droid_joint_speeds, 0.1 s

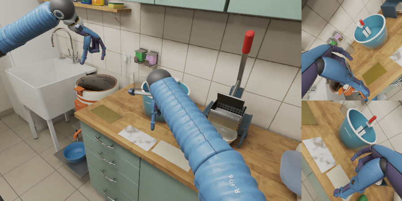R joints 90 60 -86 111 73 -66 36, 711 -284 203, -7 -3 -100, 94 33 -8, 63, tips 15 -13 142, 15 96 142, 7 34 80, -8 32 71. L joints 89 35 -63 109 64 -99 59, 700 83 385, -2 1 -100, -99 10 2, 63, tips 15 13 143, 15 -96 142, 6 -34 81, -9 -31 70. Torso joints 434. Camera 179 -591 669, 72 46 -52, 57 -82 6

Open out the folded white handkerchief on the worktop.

[-0.09, -0.05, -0.02, -0.01, -0.11, 0.06, 0.07, 0.57, 0.000, 0.011, 0.004, 0.000, -0.036, 0.000, 0.000, 0.000, 0.000, 0.000, 0.000, 0.000, -0.20, -0.16, -0.17, -0.06, -0.19, 0.14, -0.07, 0.58, 0.001, -0.038, 0.000, 0.000, 0.033, 0.000, 0.000, 0.000, 0.000, 0.000, 0.000, 0.000, 0.000]
